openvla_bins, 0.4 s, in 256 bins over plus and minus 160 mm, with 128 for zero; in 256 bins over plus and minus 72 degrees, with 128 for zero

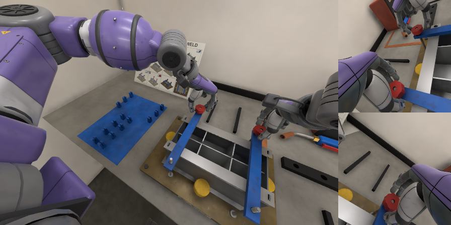R 281 52 347, 1 70 71, 50 -62 60, 42, tips 15 18 124, 24 75 126, 6 75 125, -10 40 64. L 112 -16 419, -1 70 71, -97 16 -17, 41, tips 15 -19 124, 24 -75 126, 6 -75 125, -10 -40 64. Base. Camera 436, 0 -70 -71

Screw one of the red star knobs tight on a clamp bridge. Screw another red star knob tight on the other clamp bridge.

129 129 128 127 82 81 111 128 128 128 128 128 128 128 128 128 128 128 128 129 128 128 128 82 80 109 128 128 128 128 128 128 128 128 128 128 128 128 128 128 128
